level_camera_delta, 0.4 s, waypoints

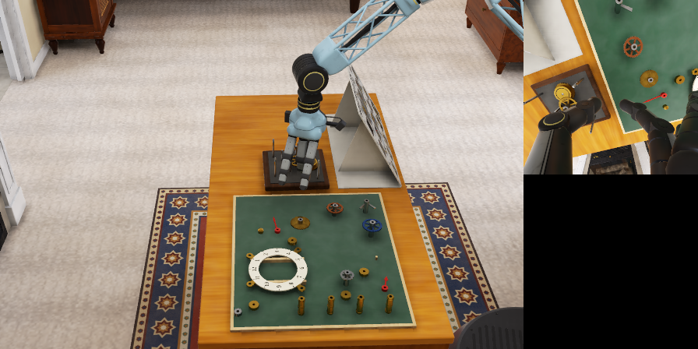R 116 1061 1448, 0 100 0, -34 0 -94, 30, tips 0 -28 176, 30 125 157, 0 25 178, -30 125 157. Camera 1205, -1 61 79, 100 1 0

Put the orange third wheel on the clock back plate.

R527507459500553499500t500500500i500500500m500500500r500500500
